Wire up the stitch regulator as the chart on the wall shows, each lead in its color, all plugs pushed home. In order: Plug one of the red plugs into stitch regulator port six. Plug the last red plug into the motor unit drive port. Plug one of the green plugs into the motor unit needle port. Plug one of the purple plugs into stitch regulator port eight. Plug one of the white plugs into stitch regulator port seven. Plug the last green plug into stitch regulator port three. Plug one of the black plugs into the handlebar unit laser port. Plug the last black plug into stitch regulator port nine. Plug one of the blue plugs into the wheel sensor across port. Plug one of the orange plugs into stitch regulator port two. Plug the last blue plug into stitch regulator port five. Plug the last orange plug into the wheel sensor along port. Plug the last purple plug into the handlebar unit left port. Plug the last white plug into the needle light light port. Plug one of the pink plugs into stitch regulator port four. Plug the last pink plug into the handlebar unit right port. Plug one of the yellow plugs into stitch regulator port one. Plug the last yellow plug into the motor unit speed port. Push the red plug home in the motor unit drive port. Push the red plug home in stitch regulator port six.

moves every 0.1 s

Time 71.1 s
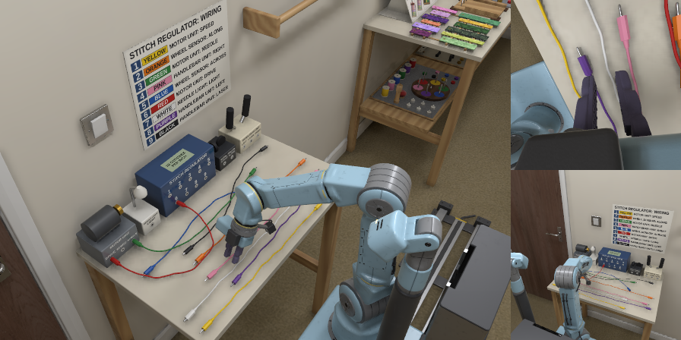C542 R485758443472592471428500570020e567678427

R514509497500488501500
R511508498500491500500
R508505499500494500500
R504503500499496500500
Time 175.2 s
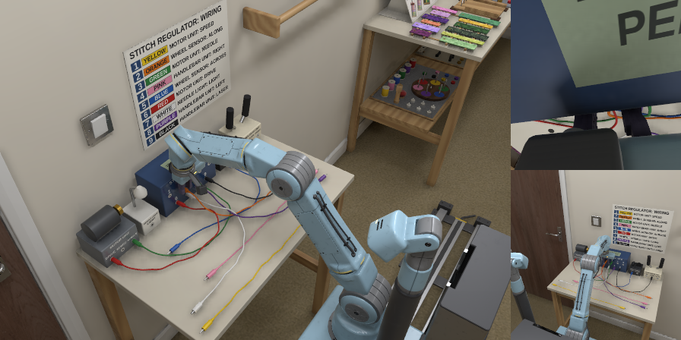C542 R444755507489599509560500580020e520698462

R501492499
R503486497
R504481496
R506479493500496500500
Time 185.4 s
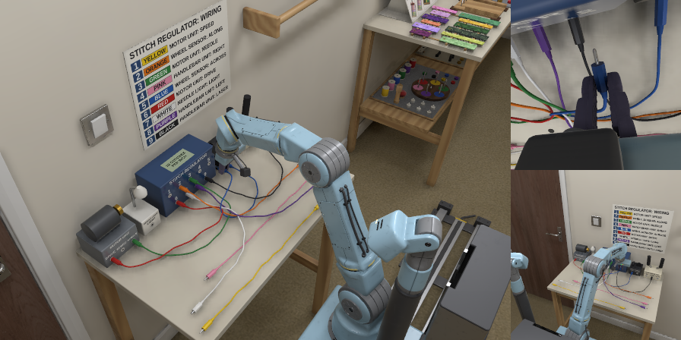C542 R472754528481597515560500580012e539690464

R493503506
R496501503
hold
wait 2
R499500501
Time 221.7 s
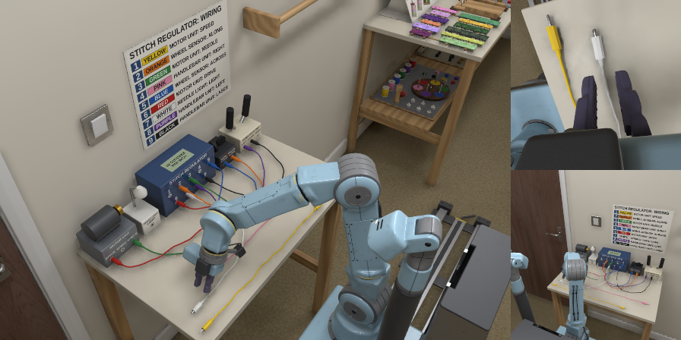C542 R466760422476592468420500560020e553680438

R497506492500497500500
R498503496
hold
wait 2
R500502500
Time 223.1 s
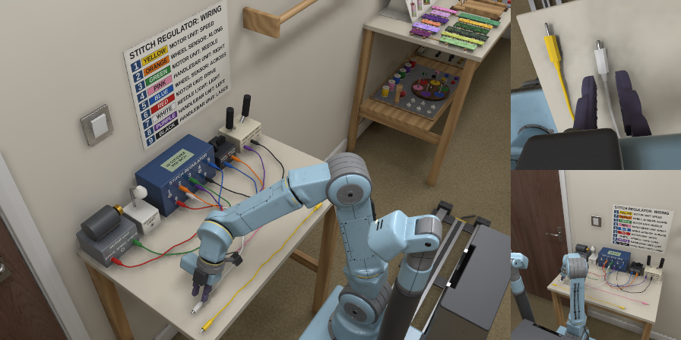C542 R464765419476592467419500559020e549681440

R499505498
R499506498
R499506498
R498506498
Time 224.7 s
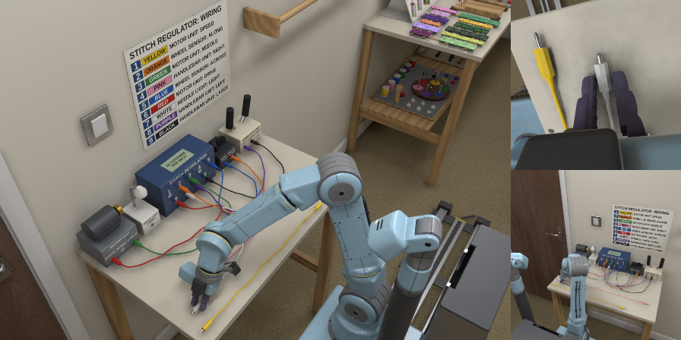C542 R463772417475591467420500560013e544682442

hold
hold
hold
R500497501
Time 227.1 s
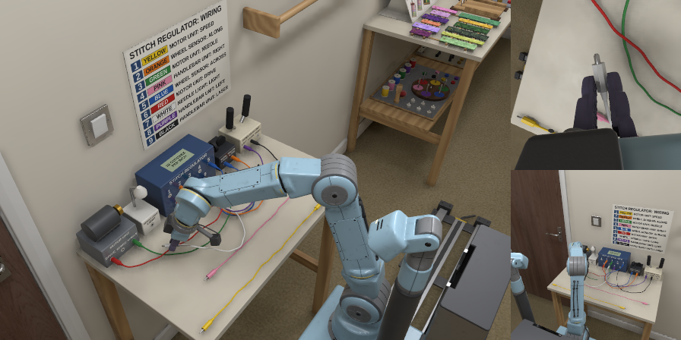C542 R443750450459591500501500600012e542683441

R494502519501517500500
R494502518500516500500
R494502519500517500500
R494505518500517500500
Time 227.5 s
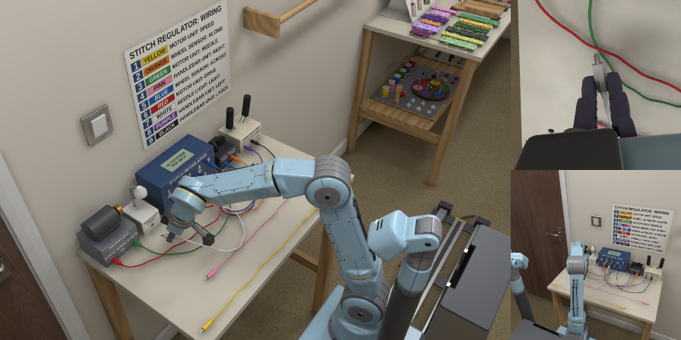C542 R440751458461591511527500596012e539684441

R495508518500517500500
R495512519500516500500
R495514520501516500500
R493519521500517500500
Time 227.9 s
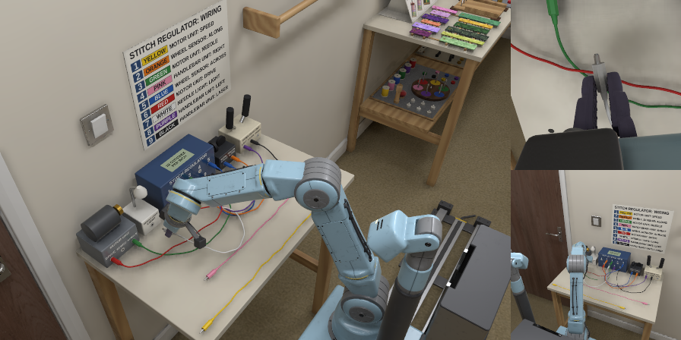C542 R438756467465591520550500587012e534686442

R491522521500515500500
R487522520500510500500
R484519518
R485515515
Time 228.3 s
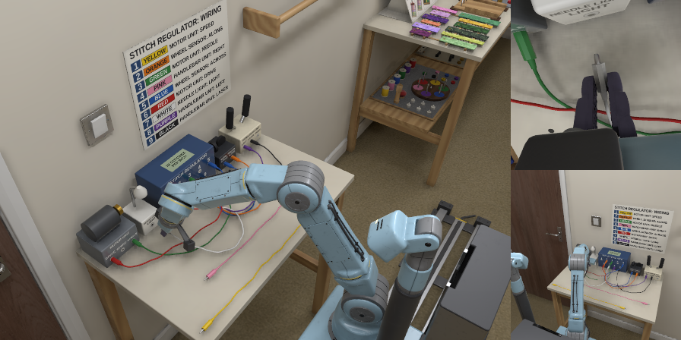C542 R432765475468591524560500580012e525691445

R487511511
R491507507
R494504505
hold
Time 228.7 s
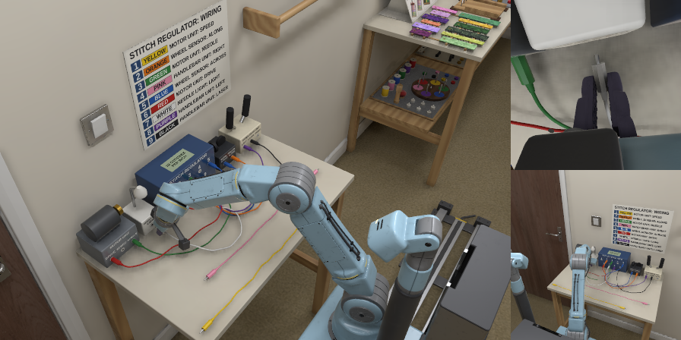C542 R429768478468591524560500580012e520694447

hold
hold
R500500500500501500500
hold
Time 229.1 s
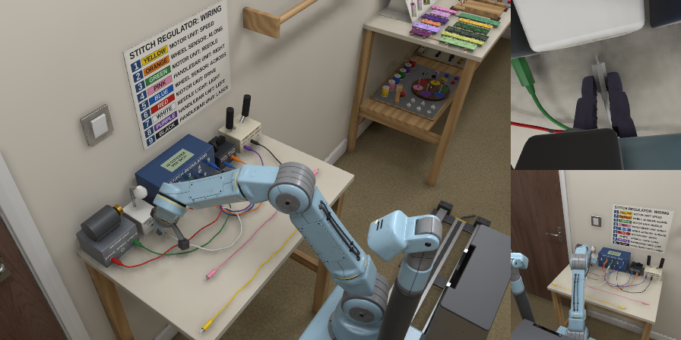C542 R429768478468591525561500579012e520694447

R498500500
R497500501
R497500502
R497500502
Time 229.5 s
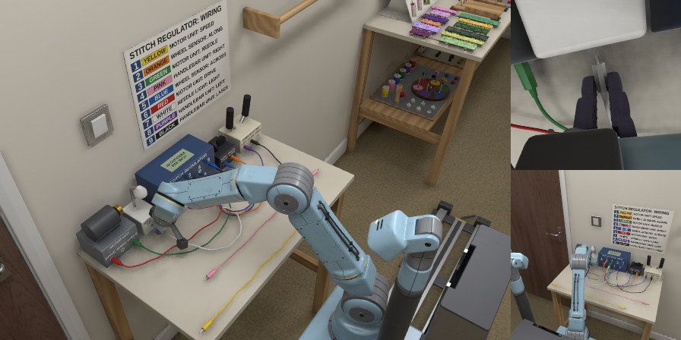C542 R428768479468591525561500579012e519694447

R496500502
R496500503
R497500503
R497500502
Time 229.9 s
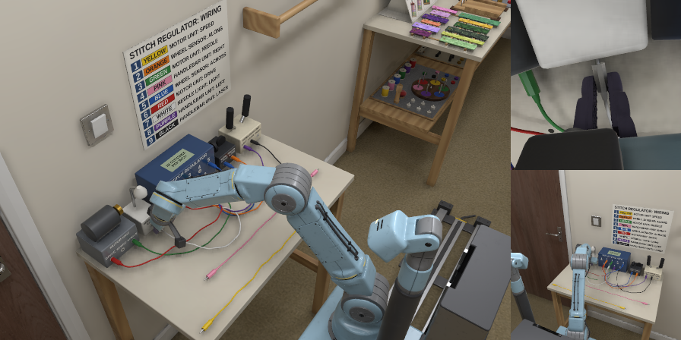C542 R426768480468591525561500579012e518695448

R497500503
R497500503
R496501503
R495501504
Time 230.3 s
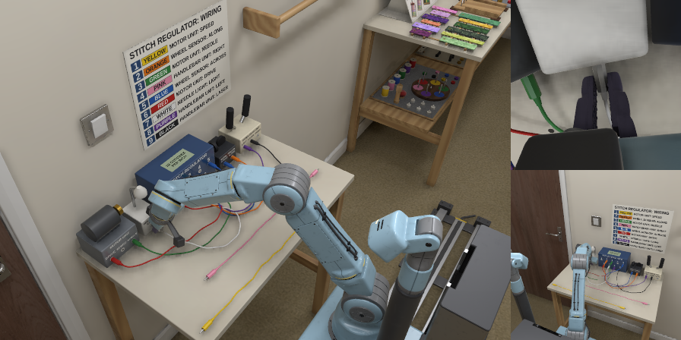C542 R426768481468592524561500579012e517696448

R495501504
R495501505
R496501504
hold
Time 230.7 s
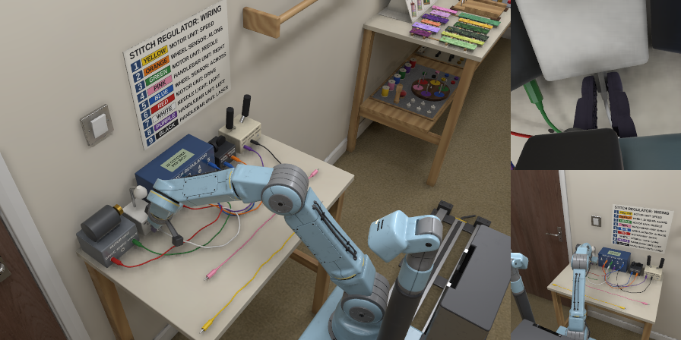C542 R425768481468592524561500579012e516697449

hold
R498500502
R499500501
R500500500
R501500500
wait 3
R500500500500500500514
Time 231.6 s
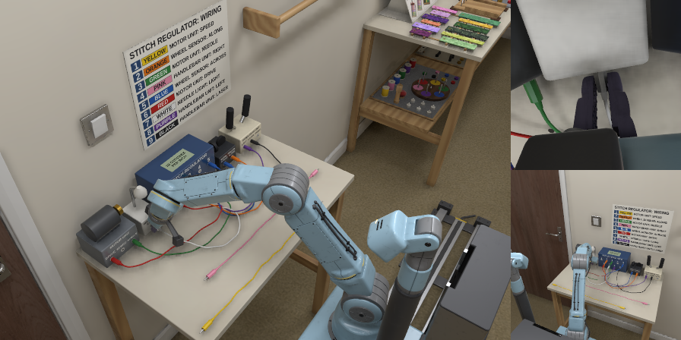C542 R425768481468591525561500579012e517696449

R499501500500500500508
hold
R500500500
hold
hold
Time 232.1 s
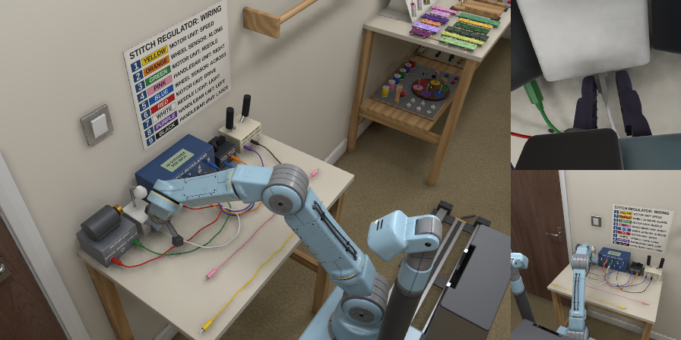C542 R424768481468591525561500579020e516697449

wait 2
R501497499
R502492498
R505486496
R508483494
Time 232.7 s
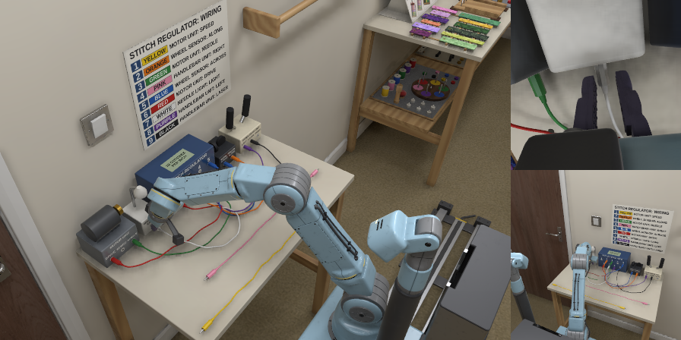C542 R426765480468591525561500579020e518695448

R515480489500497500500
R520480485500494500500
R522482483500490500500
R521486482500486499500
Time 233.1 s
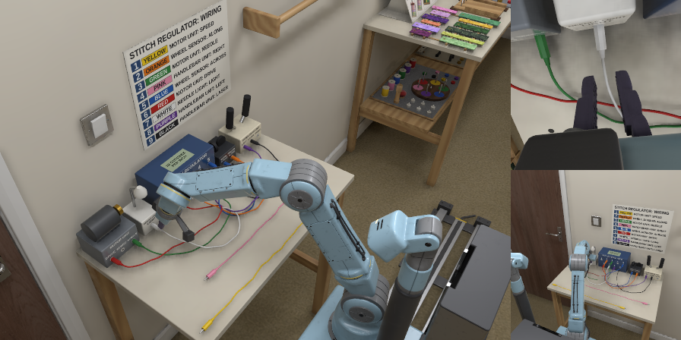C542 R433757474465591522553500585020e528689445

R520491483500484499500
R519494484499483499500
R519497486499483498500
R519498487500483498500
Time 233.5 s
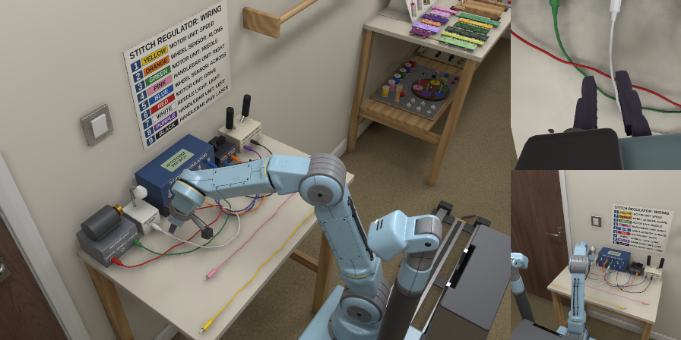C542 R442754467463592512531500595020e538685444

R518500488500484499500
R517501489499484499500
R516500489499484498500
R516500489500484498500
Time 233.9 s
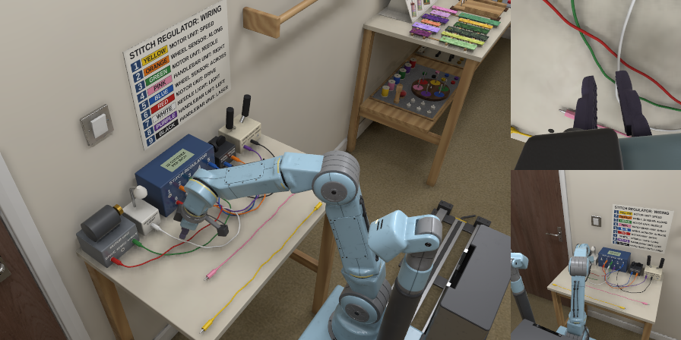C542 R449754462463593503506500600020e544683443

R516499489500483498500
R516499491500484498500
R515500491500484498500
R515500490500484498500
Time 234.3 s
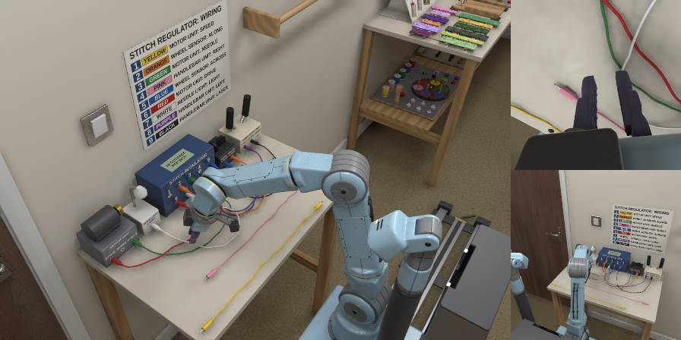C542 R456753457466594494482499598020e549681442

R515501490500483498500
R515500491500483499500
R514501490500484499500
R514502490500484499500
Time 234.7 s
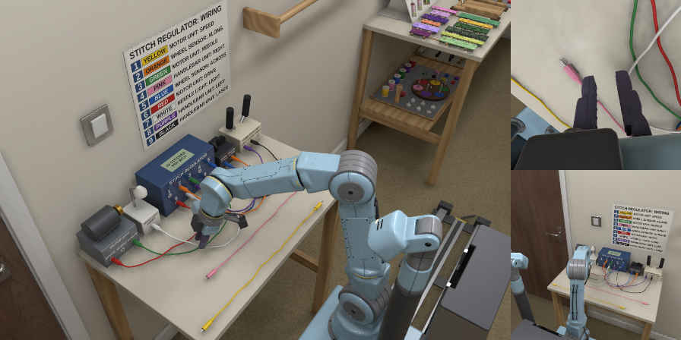C542 R462754453470594486458500591020e553680441

R515505489501483499500
R515508489501484500500
R513511490500485500500
R512512492500487499500
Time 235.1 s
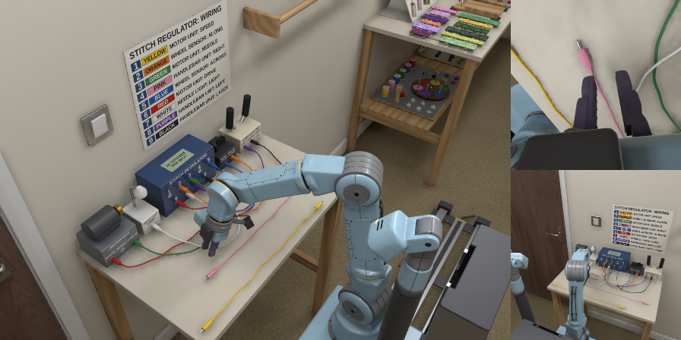C542 R468757448475595480437499578020e555680439

R510512493500489499500
R508509494500491500500
R505506496500494500500
R503503498500496500500
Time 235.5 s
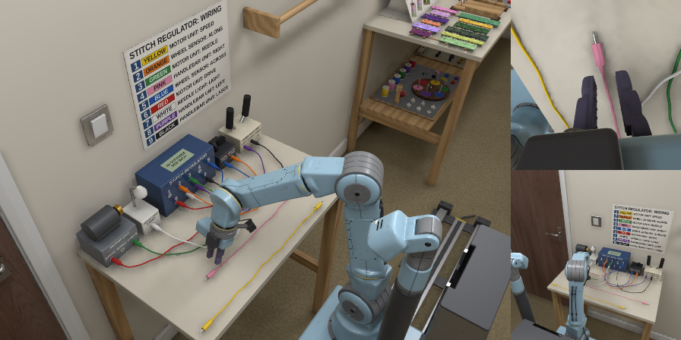C542 R472761445478595477427500568020e556680439

R501502499
R501501500
hold
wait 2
R499501500
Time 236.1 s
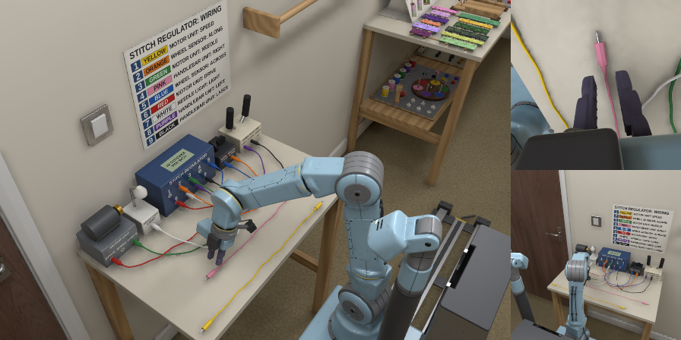C542 R472761445479595477426500567020e556680439

R499503499
R498504499
R498505499
R498505499
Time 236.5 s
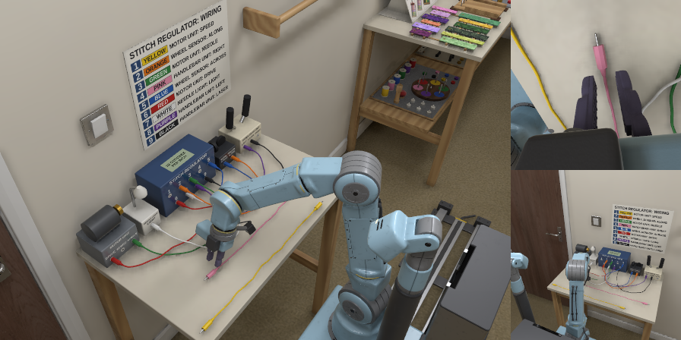C542 R472763445479595477426500567020e555680440

R499505498
R499505498
R499505498
R499505499
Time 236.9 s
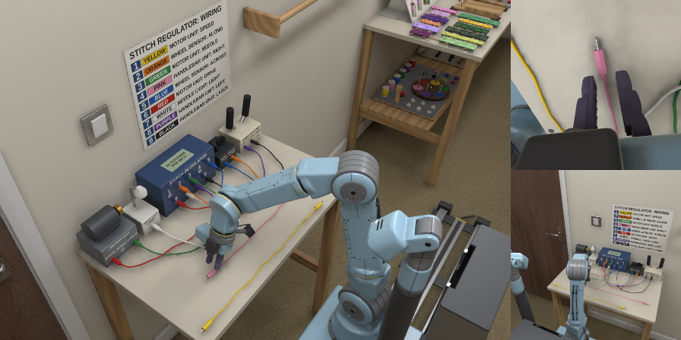C542 R471765444479595477426500567020e553680440

R500505499
R499506499
R499506498
R499505498
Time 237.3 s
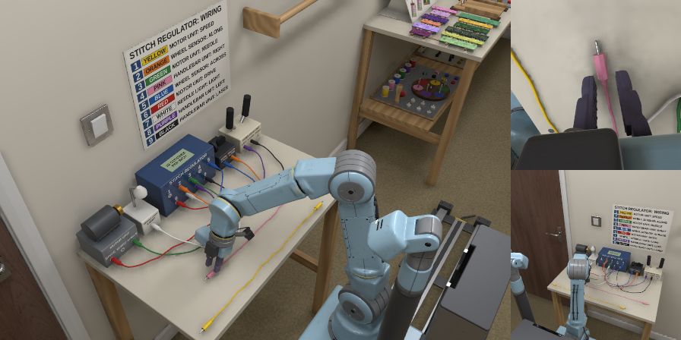C542 R471768443479595477426500567020e552680441

R499505498
R498505499
R499505499
R499505499
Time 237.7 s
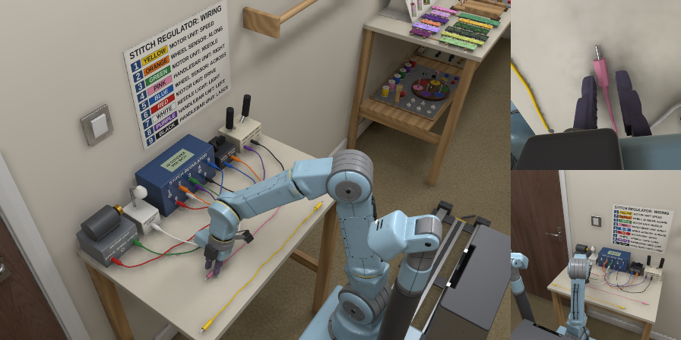C542 R470770443479595477426500567020e551681442

R499505499
R499504499
R499503499
hold
